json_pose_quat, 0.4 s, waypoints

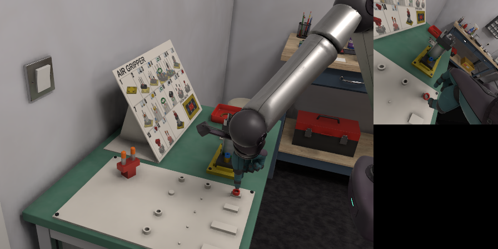R 435 113 52, 0 -1 -100, 0 -100 1, 18, tips 15 24 125, 15 70 126, 6 44 74, -10 40 66, -22 39 60. Base. Camera 344 881 588, 27 -85 -46, -94 -33 6
{"arm": {"position": [0.435, 0.113, 0.052], "rotation": [0.004, 1.000, -0.001, -0.001], "gripper": 0.018, "thumb": [0.015, 0.024, 0.125], "index": [0.015, 0.070, 0.126], "middle": [0.006, 0.044, 0.074], "ring": [-0.010, 0.040, 0.066], "little": [-0.022, 0.039, 0.060]}, "base": [0.000, 0.000, 0.000]}

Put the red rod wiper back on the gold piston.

{"arm": {"position": [0.438, 0.120, 0.019], "rotation": [-0.001, 1.000, 0.000, 0.000], "gripper": 0.017, "index": [0.015, 0.069, 0.126], "little": [-0.021, 0.039, 0.060]}}
